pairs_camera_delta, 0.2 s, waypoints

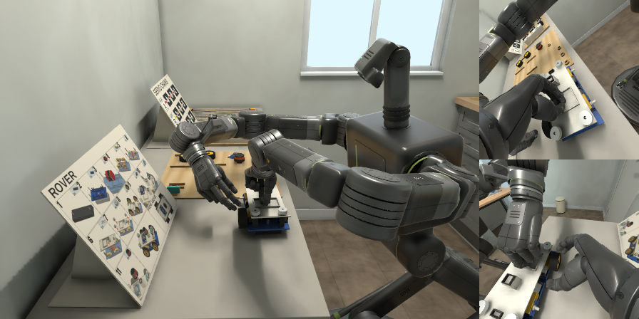R -15 102 976, 65 69 31, 4 38 -92, 69, tips 15 5 125, 24 88 125, 7 89 126, -10 40 66, -22 39 60. L 71 114 977, 0 92 38, 7 38 -92, 0, tips 15 -43 122, 23 -53 124, 6 -54 124, -10 -41 62, -21 -40 57. Base. Camera 551, 0 -93 -38

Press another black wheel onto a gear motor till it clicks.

R: position x=-16 y=-30 z=+56 rotation rx=-0.3 ry=-1.4 rz=+9.3 grip=+1 thumb thumb_x=+0 thumb_y=+0 thumb_z=+0 index index_x=+0 index_y=+0 index_z=+0 middle middle_x=+0 middle_y=+0 middle_z=+0 ring ring_x=+0 ring_y=+0 ring_z=+0 little little_x=+0 little_y=+0 little_z=+0 | L: position x=+1 y=+9 z=+2 rotation rx=-0.5 ry=+0.2 rz=-0.2 grip=+3 thumb thumb_x=+0 thumb_y=+5 thumb_z=+2 index index_x=+1 index_y=-3 index_z=+1 middle middle_x=+0 middle_y=-1 middle_z=+1 ring ring_x=+0 ring_y=+1 ring_z=+2 little little_x=+0 little_y=+0 little_z=+0 | base forward=+0 left=+0 turn_left=+0.0
